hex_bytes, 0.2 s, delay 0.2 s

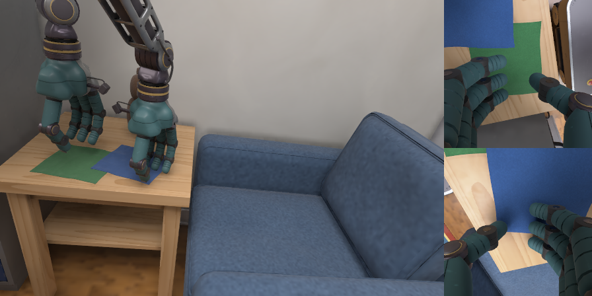R -149 499 729, 0 100 0, 24 0 97, 39, tips 0 -35 232, 37 33 234, 0 33 234, -37 33 234. L -376 426 726, 0 100 0, -23 0 -97, 40, tips 0 36 232, 37 -32 234, 0 -32 234, -37 -32 234. Camera 1128, 7 47 88, 99 -15 0

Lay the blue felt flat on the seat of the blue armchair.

6E980D8027F07FD82ACD88008008008008008008008008008008008009237C98017FE80183CCC4800800800800800800800800800800800800
